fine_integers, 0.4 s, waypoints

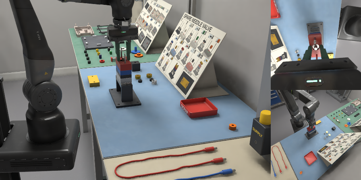R 365 98 175, 0 0 -100, -98 -20 0, 28. Base. Camera 363 -1150 598, 3 91 -41, 100 -4 -1
36486,9827,17515,24305,-19870,49,2803,0,0,0

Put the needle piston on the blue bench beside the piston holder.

36489,9830,17555,24252,-19908,-26,2473,-5,6,1
